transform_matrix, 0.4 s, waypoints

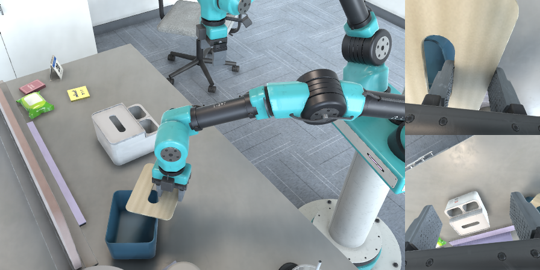R 612 -200 1109, 0 0 -100, 0 100 0, 94. L 840 91 878, 5 -3 -100, -84 55 -6, 48. Camera 1012 817 1777, -25 -69 -68, -94 34 0
right matrix: -1.000 0.000 0.000 0.612 0.000 1.000 0.000 -0.200 0.000 0.000 -1.000 1.109; gripper: 0.094
left matrix: -0.548 -0.835 0.047 0.840 -0.837 0.547 -0.031 0.091 0.000 -0.056 -0.998 0.878; gripper: 0.048

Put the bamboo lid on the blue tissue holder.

left matrix: -0.465 -0.883 0.071 0.856 -0.885 0.463 -0.035 0.105 -0.002 -0.079 -0.997 0.876; gripper: 0.041
